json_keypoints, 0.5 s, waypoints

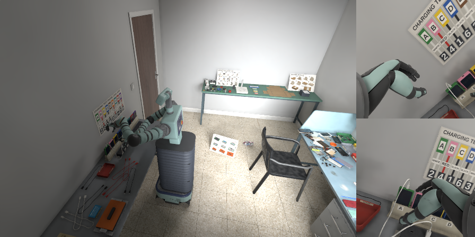R 495 212 969, 47 46 -75, 88 -18 44, 49, tips 13 -3 105, 13 82 105, 5 36 62. L 516 276 1182, 34 0 -94, -94 0 -34, 28, tips 13 -19 105, 18 -60 105, 4 -60 105. Base. Camera -353 1381 2147, 18 -81 -55, -98 -21 -1
{"right": {"points": [439.4, 156.0, 1059.2, 464.6, 217.7, 953.6, 525.9, 205.4, 983.9], "thumb": [12.9, -2.9, 104.8], "index": [12.6, 82.3, 105.4], "middle": [5.5, 36.1, 61.9]}, "left": {"points": [475.4, 276.5, 1295.2, 493.1, 276.1, 1174.1, 538.7, 276.0, 1190.4], "thumb": [12.7, -18.5, 104.9], "index": [17.7, -59.6, 105.2], "middle": [4.0, -59.6, 105.5]}, "base": [0.0, 0.0, 0.000]}

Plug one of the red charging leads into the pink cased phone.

{"right": {"points": [422.6, 107.2, 1167.0, 447.1, 169.0, 1061.0, 509.7, 156.4, 1091.8], "thumb": [12.6, -4.1, 104.5], "index": [12.6, 82.5, 105.4], "middle": [5.5, 35.8, 61.2]}, "left": {"points": [474.6, 276.7, 1294.7, 493.3, 275.5, 1173.8, 538.5, 275.6, 1190.4], "thumb": [12.6, -18.6, 104.9]}}
